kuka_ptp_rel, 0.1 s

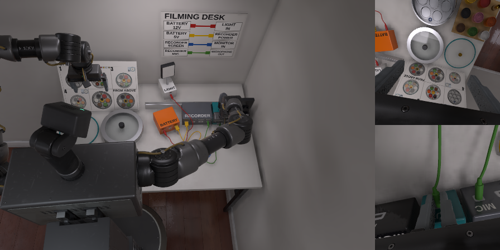R joints 60 62 -90 61 -50 0 92, 501 -613 48, 18 -1 -98, 4 100 0, 11. L joints 131 2 -106 98 -69 39 -172, 455 10 475, 0 0 -100, 0 100 0, 110. Torso joints 941. Base. Camera -247 -240 1381, 49 -12 -87, -11 -99 8

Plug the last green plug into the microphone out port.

R: PTP_REL {A1 -0.11, A2 0.31, A3 0.11, A4 0.58, A5 0.17, A6 -0.23, A7 0.18}
R: GRIP(21.5)
L: PTP_REL {A1 0.07, A2 0.13, A3 0.17, A4 0.32, A5 0.00, A6 -0.07, A7 0.25}
SET_base({forward 0.2, left 0.0, turn_left 0.06})
